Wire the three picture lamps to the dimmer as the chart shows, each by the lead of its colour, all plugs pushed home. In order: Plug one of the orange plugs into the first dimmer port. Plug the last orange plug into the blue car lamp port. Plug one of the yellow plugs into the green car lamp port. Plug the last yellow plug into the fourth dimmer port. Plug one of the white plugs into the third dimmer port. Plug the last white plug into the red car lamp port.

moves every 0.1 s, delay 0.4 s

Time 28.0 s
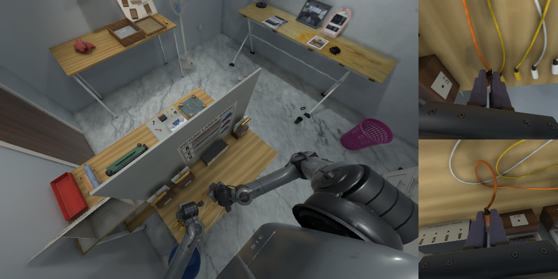C565 R505711273476594526427500431011e600633285 L462721238468594491530501405011e451644167

R497510524 L507492526500528500500
R498509523e497503498 L506501527500528500500
R497507521499500500500e496502500 L506510526500528499500
R497505519e496502499 L504517524501527499500
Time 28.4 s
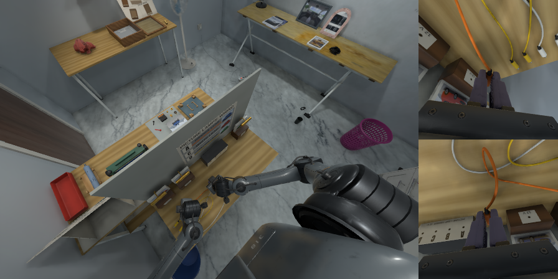C564 R503715283476594526427500431011e602634280 L465710247466594503491500400011e443641171

R499505515 L502521523501526500500
R500505511 L502520522501524500500
R499503509 L502515517500518500500
R499502506 L502509511500511500500
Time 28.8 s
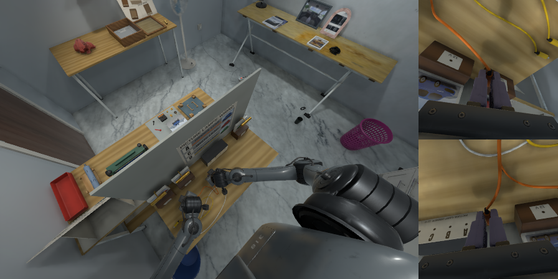C564 R502718293476594525427500431011e600635279 L467714258471594516450500413011e450644169

R499501503 L502505505501505499500
hold
L500500500500500500500
hold
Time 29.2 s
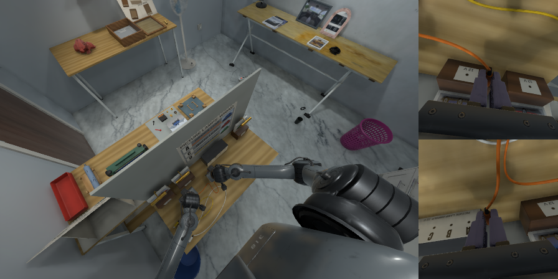C564 R502720297477594525427500431011e599636279 L467720266476594524428500430011e455645170

R501501501 L500500501
R506505506 L505504504
R512508511 L509507509
R515509515 L512509511
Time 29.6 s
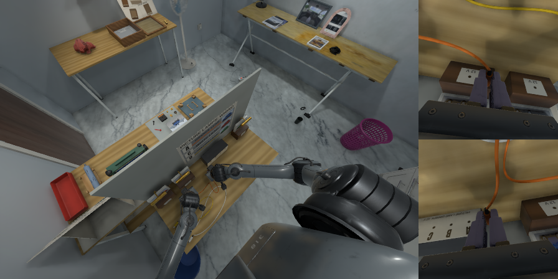C564 R502720297477594525427500431011e599636279 L468721266477594525427500431011e456645169

R515510515 L513510511500500501500
R513510514501500500500 L509510509
R510510514 L505509509
R504509512 L502508507
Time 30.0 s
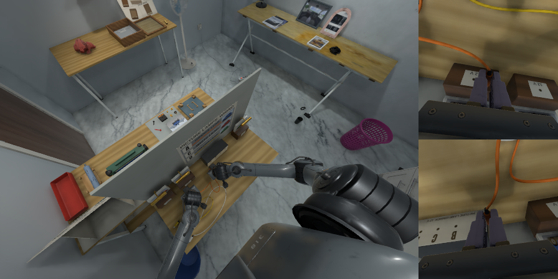C564 R506723301477594525427500431011e601635280 L471724269477594525427500431011e458646174

R499508510 L499506506
R496505506 L496503505
R496502504 L495501504
R496500504 L495500504
